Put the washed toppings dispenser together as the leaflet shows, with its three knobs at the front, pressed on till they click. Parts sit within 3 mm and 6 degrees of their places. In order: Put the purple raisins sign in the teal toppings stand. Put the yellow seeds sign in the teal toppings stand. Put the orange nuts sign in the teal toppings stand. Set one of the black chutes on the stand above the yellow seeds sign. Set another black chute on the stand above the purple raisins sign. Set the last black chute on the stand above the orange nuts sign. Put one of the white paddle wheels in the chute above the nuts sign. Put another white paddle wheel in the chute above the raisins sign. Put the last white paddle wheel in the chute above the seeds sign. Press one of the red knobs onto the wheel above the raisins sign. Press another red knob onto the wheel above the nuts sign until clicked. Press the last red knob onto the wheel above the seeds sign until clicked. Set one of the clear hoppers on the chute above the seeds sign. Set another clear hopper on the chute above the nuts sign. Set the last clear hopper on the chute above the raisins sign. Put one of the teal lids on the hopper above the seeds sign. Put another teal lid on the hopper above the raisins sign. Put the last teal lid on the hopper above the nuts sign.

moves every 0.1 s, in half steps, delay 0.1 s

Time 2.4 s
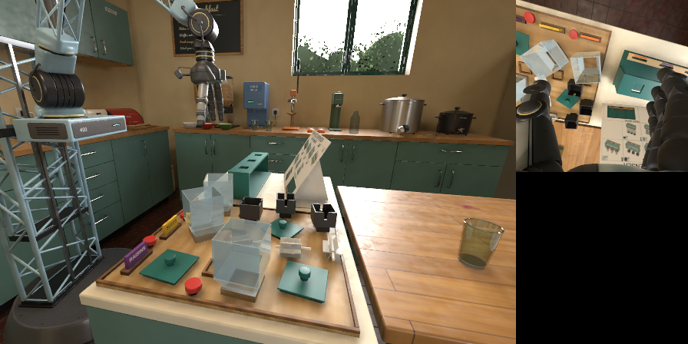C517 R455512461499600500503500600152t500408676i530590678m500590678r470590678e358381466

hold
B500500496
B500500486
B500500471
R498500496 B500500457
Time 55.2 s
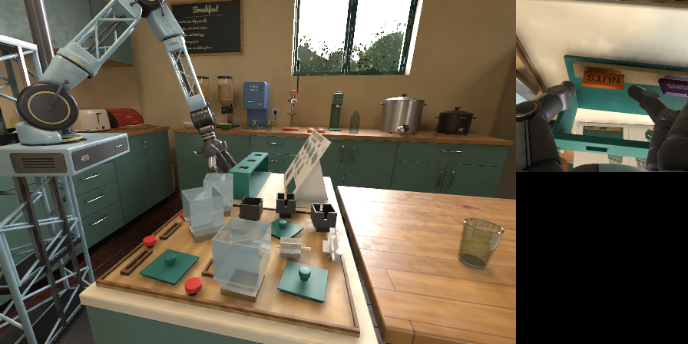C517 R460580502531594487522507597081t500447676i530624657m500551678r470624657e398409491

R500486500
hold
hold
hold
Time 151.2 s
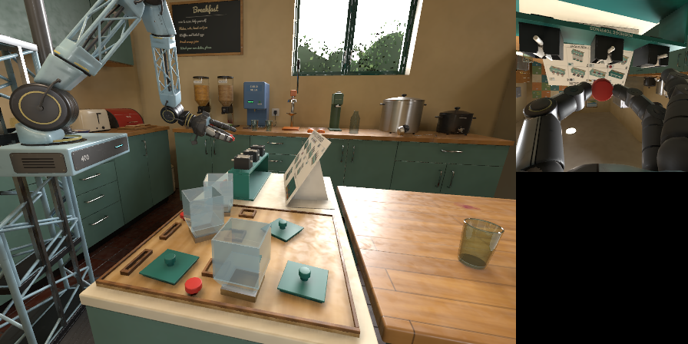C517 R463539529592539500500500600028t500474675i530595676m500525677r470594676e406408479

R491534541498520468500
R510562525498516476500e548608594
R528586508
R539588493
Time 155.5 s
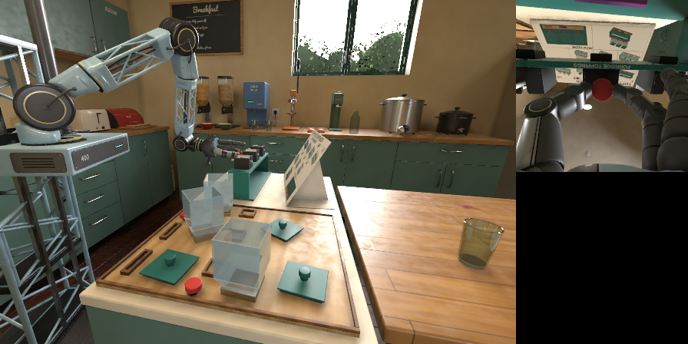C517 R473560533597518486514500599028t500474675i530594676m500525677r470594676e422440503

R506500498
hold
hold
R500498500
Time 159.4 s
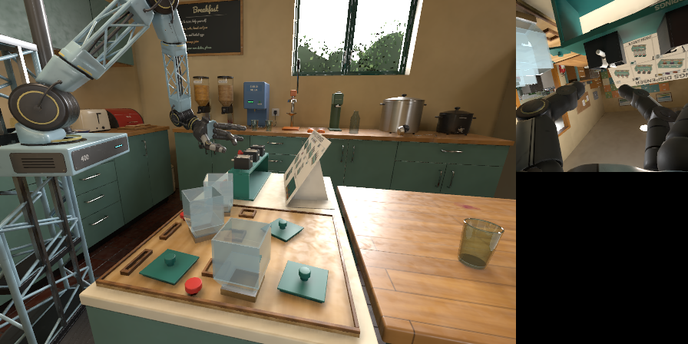C517 R466544499579543457557473578051t500461676i530624657m500536678r470625656e414412474

R500494418532524506500
R500494420534524506500
R502494420534524506500
R500494420534522506500
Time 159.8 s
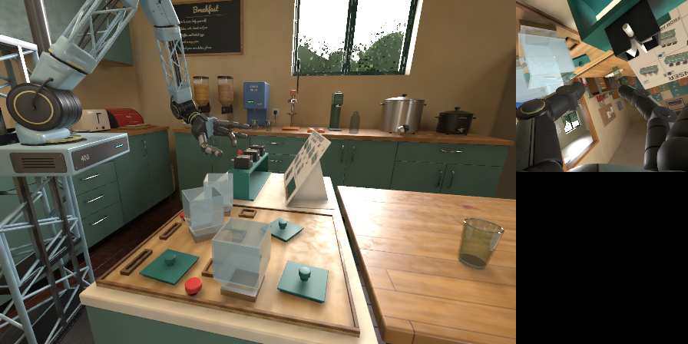C517 R466543482570556455570461559051t500461676i530624657m500536678r470625656e409403459

R502494418533520508500
R500492416533520508500
R500492416533520510500
R500492414533520510500
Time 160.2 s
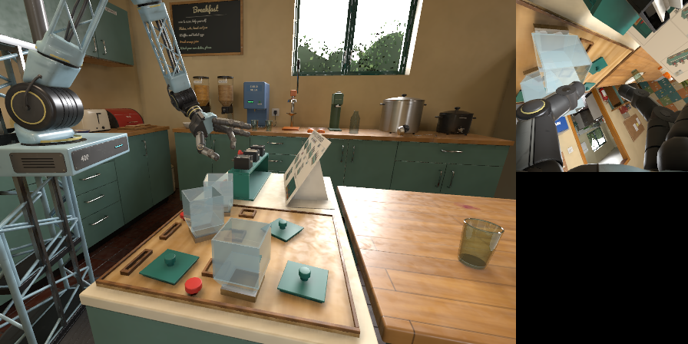C517 R466543466560569459580453538051t500461676i530624657m500536678r470625656e397394444

R500492412535518511500
R500494410535518511500
R498494408533520508500
R501494406534522506500
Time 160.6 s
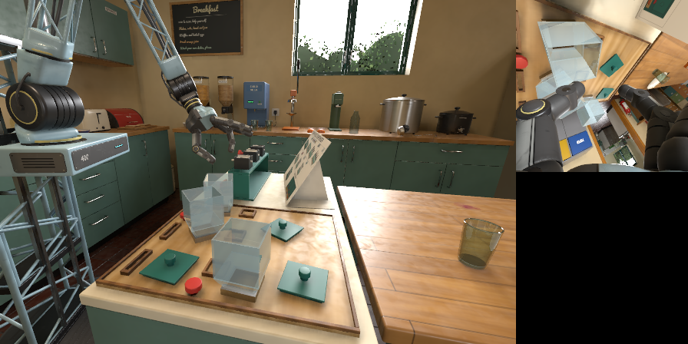C517 R466542449550581470587453515051t500461676i530624657m500536678r470625656e382387434

R499494404534522504500
R501494406532524504500
R500496422524520504500
R500498438518516503500
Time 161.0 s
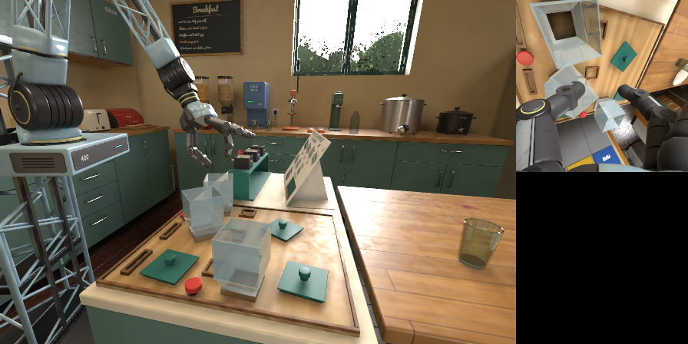C517 R465541431543589482589455491051t500461676i530624657m500536678r470625656e372385428

R500498450514514501500
R500496450514514501500
R498498450512514503500
R499498452512514505500
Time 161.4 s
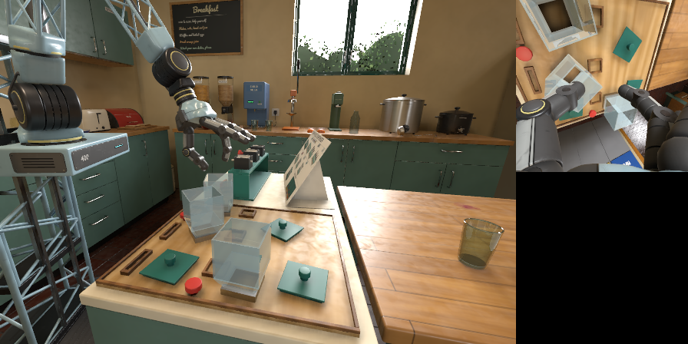C517 R465540420540591488588458476051t500461676i530624657m500536678r470625656e369384422

R499500454512514505500
R499498454512514505500
R498498448512516505500
R498498438512518507500
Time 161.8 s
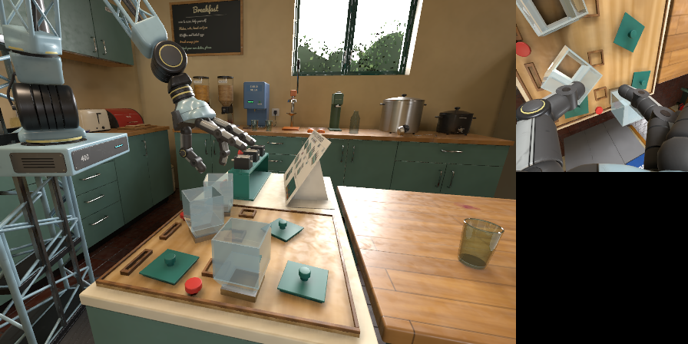C517 R465540410536593492586463464051t500461676i530624657m500536678r470625656e368386413

R501498430512520507500
R500498420513524509500e492514441
R499496406513530509500
R497496396513534511500e491524427
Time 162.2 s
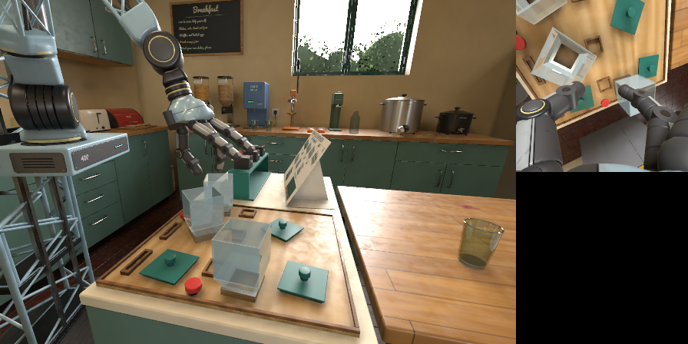C517 R465540396531595495581471450051t500461676i530625657m500536678r470625656e366388401

R498500390513536511500e486532409
R500508392513538509500e485544395
R499520394512538507500e486552391
R499538402510534505500
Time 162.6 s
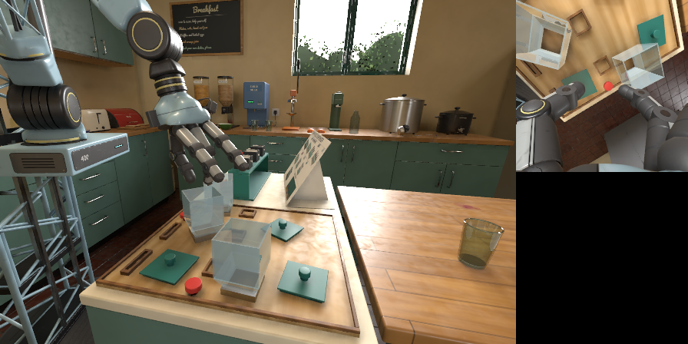C517 R465540375523597498568483428051t500461676i530624657m500536678r470625656e364395384

R498556412508530503500
R499572432506524502500
R499582452504518502500
R500588470502512500500
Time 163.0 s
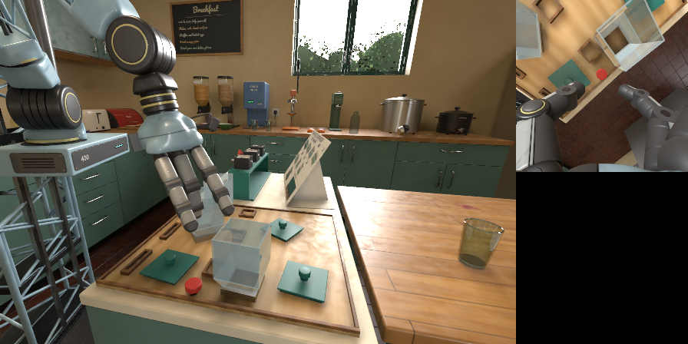C517 R465550357520598500551490415051t500461676i530625657m500536678r470625656e365405367

R499590484e552536476
R500588494498502500500
R500586500
R500582502
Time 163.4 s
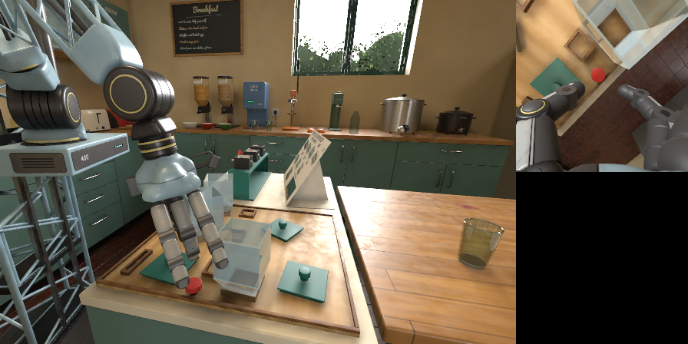C517 R464568353519598501546492412051t500461676i530625657m500536678r470625656e374414359

R500572502
R500548502
R500522500
R500504500
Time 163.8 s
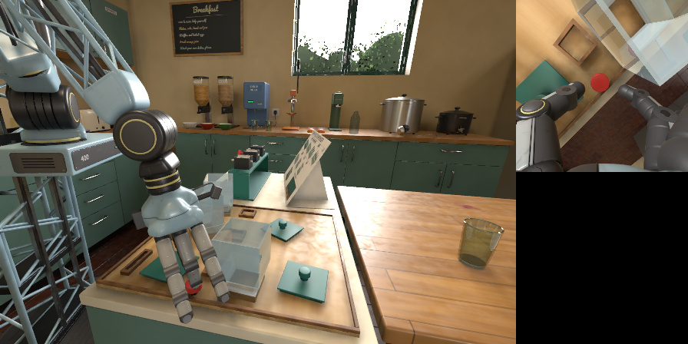C517 R465582353519598501546492412051t500461676i530624657m500536678r470625656e383421356

hold
hold
R500512502e514502507
R502524504e524508506
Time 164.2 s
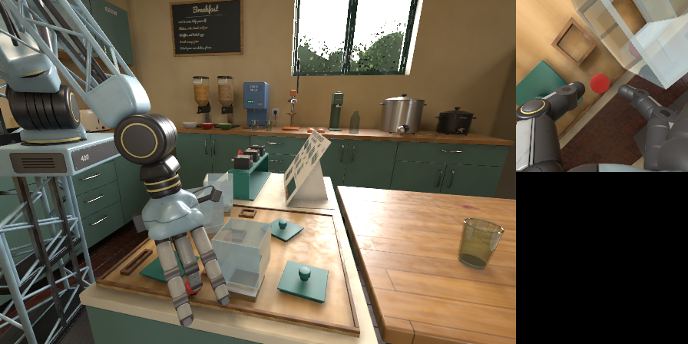C517 R465583353519598500546491412051t500461676i530624657m500536678r470625656e384421356

R504532504
R502528502
R498516502
hold
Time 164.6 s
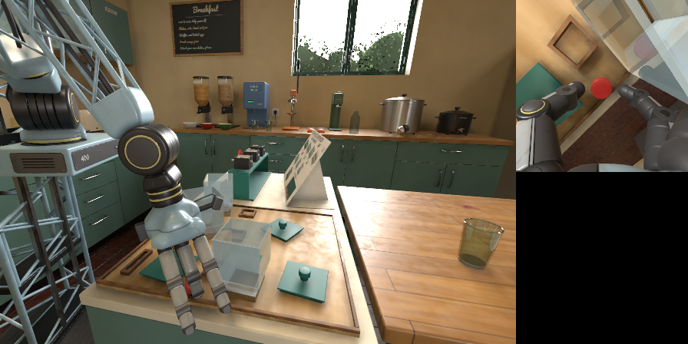C517 R465588353519598500546492412051t500461676i530624657m500536678r470625656e389424356

hold
hold
hold
Rt500504500m500497500
R500500500t500507500m500493500
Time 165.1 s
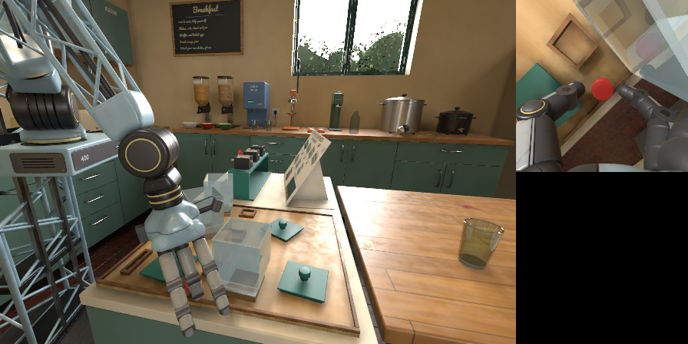C517 R465589354519598500546491412051t500461676i530624657m500536678r470625656e389424356

Rt500511500m500490500
Rt500512500m500489500
Rt500505500m500497500
Rt500504499i500498502m500495499r500498502
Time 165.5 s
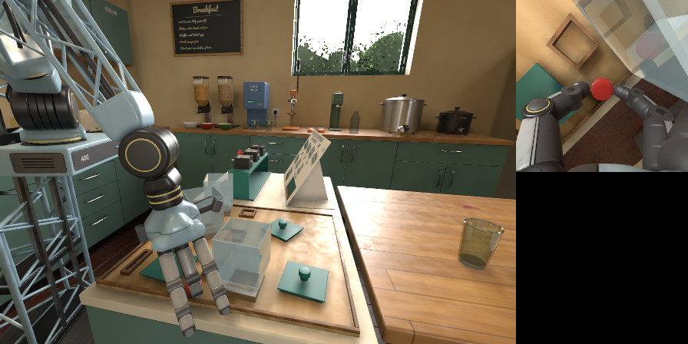C517 R465589354519598500546491412033t500471676i530624657m500527678r470625656e389424356

Rt500507497i500496504m500488496r500493506
Rt500511496i500493506m500482494r500493506
Ri500492506r500492506
Rt500511496i500492506m500482494r500492506
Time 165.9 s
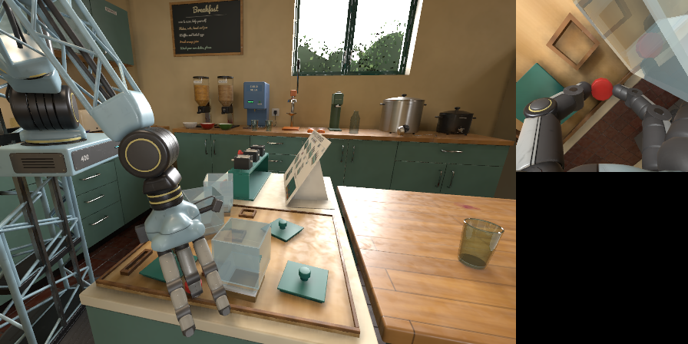C517 R465589354519598500546491412030t500473676i530621660m500526678r470620661e389424356

R500488500i500492506r500492506
R500468500i500492505r500492505
R500452500t500511497i500492505r500492505
R500450500i500492505r500492505
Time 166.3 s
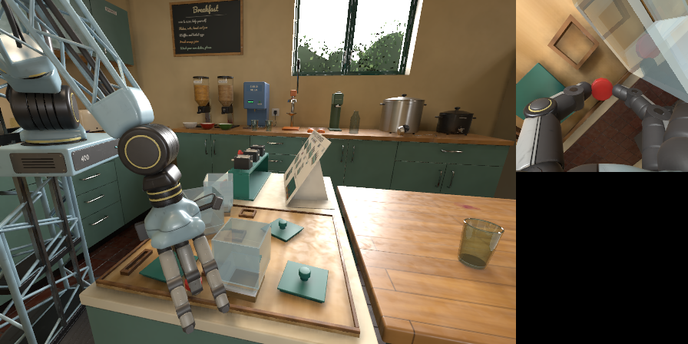C517 R465586353519598500546491412029t500473675i530611667m500525678r470611668e387422357

R500464500i500492505r500492505
R500482500i500492505r500492505
Ri500492504r500494503
hold
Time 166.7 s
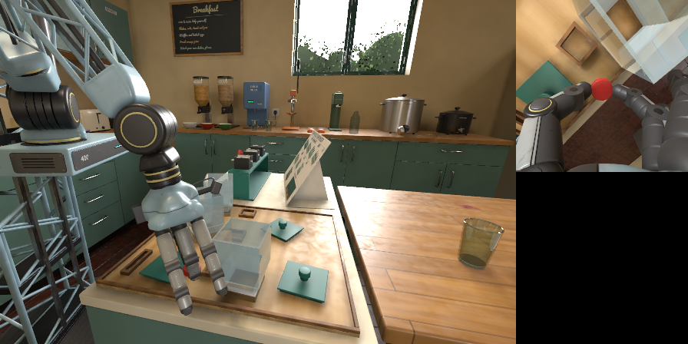C517 R465579353519598500546491412029t500473676i530601673m500525678r470601674e382419357

hold
R500472500t500514495m500478492r500498500e483484509
R500442502t500522491i500501499m500466485r500500499e465468516
R499410508498496500500t500526490i500501500m500462482r500499500e450452529
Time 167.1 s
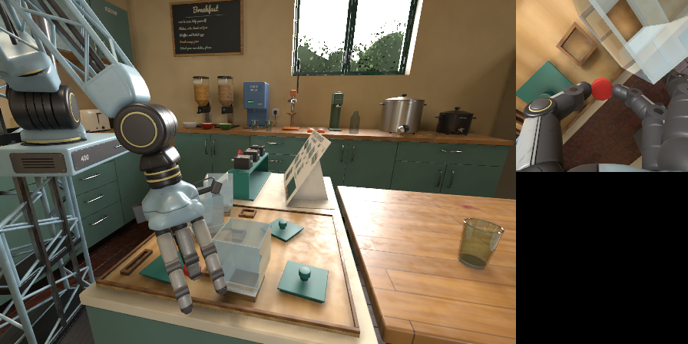C517 R465578353519598500546491412029t500473676i530596676m500525678r470597675e381418358

R499396518496492502500i500499500m500461482e449446541
R499394536492484505500r500499501e460440559
R496402554487478509500t500525490i500498501r500499501
R497424568483472511500
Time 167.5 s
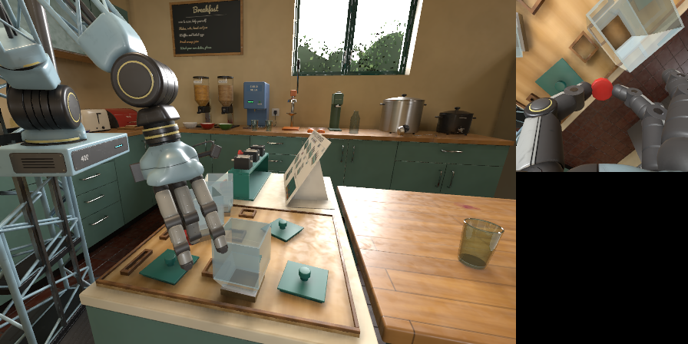C517 R465558357518598498551489415028t500474675i530595676m500525677r470596675e372407366

R497444574481468513500
R497464576479466513500
R497476576479468513500
R495486578479468513500
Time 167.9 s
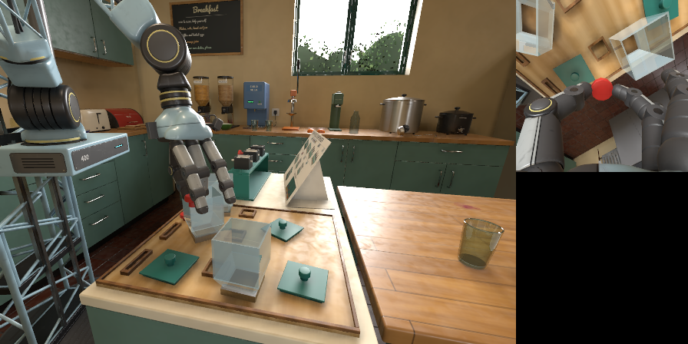C517 R464546371512598488568483429028t500474675i530595676m500525677r470595676e371398381

R497492576481468513500
R495496576481468513500
R495498576479470511500
R495500576479470511500
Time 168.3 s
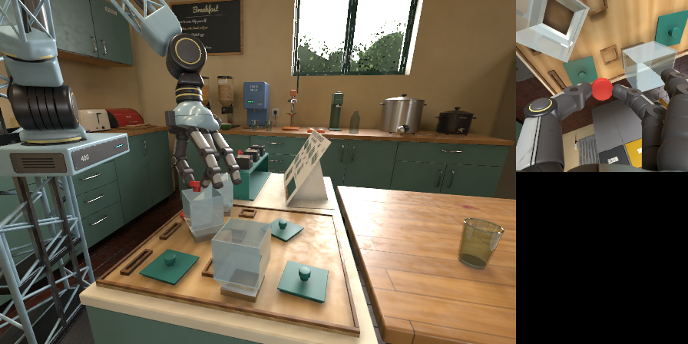C517 R462544385508597476584480449028t500474675i530595676m500525677r470595676e376394392

R495500576479468513500
R495500576481468513500
R495500576481468513500
R493500576479468511500
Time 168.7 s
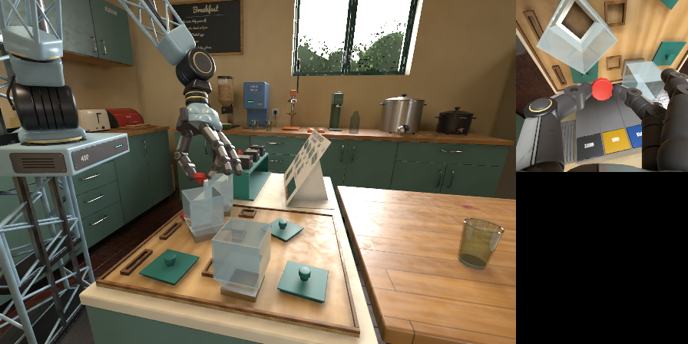C517 R461544400508593464594481472028t500474675i530595676m500525677r470595676e382393401

R495502576479468511500
R495502578479470511500
R493502578479470511500
R493500578479468507500
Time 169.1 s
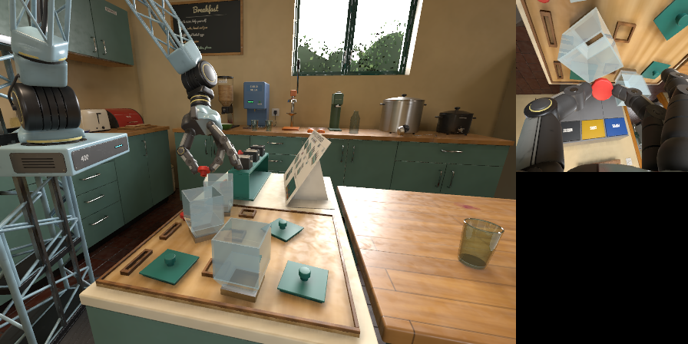C517 R460544415510588453599486496028t500474675i530595676m500525677r470595676e389394408

R491500578480466503500
R490500580480468501500
R490502580480468497500
R491502578480468493500
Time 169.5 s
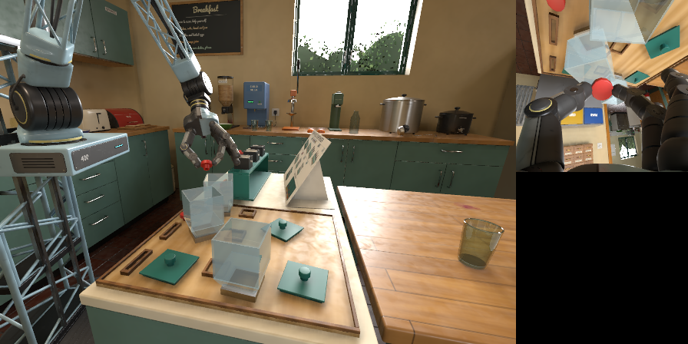C517 R458543431520581444597490520028t500474675i530595676m500525677r470595676e397396417

R489502575481468489500
R491500576481468487500
R491502576483468485500
R489502573483468485500
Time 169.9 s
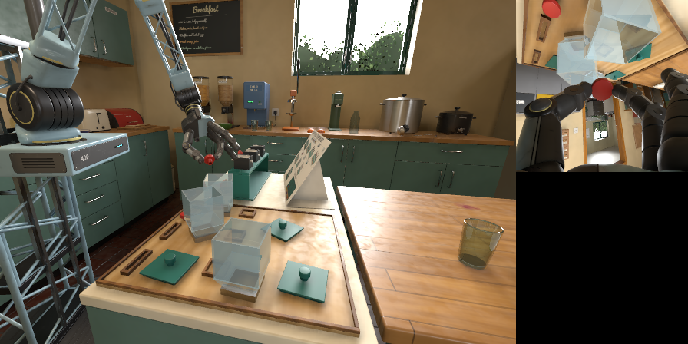C517 R457543446538571440590488543028t500474675i530595676m500525677r470595676e404399428

R489502571483468485500
R489502571483468485500
R491502574483468483500e545536567
R493504576483468483500e547542571
